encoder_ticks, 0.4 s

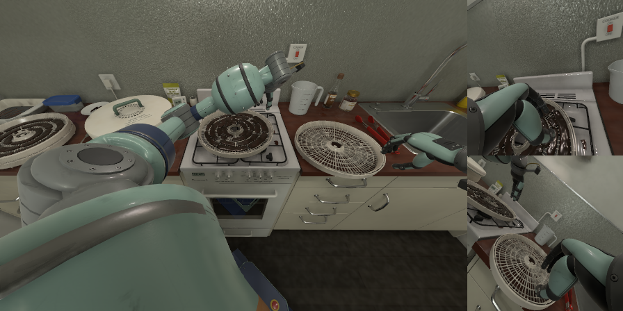R joints 118 21 -144 86 -123 -12 -127, 671 -46 1028, 29 25 -92, 47 81 36, 33, tips 15 22 124, 21 71 126, 4 71 125, -12 71 122. L joints 57 47 -40 104 23 -115 102, 605 395 1064, 31 -1 -95, -22 -97 -6, 33, tips 15 -23 124, 21 -71 126, 4 -71 125, -13 -72 122. Torso joints 430. Camera 105 59 1376, 48 50 -72, 71 -70 -1
3385,2292,409,3023,646,1911,606,33,15,22,124,21,71,126,4,71,125,-12,71,122,2701,2586,1592,3228,2309,740,3213,33,15,-23,124,21,-71,126,4,-71,125,-13,-72,122,430

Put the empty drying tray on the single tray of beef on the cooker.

3240,2256,426,2800,474,1712,640,33,15,22,124,21,71,126,4,70,125,-12,71,122,2753,2444,1534,3085,2246,803,3230,33,15,-23,125,21,-71,126,4,-71,126,-13,-72,122,430
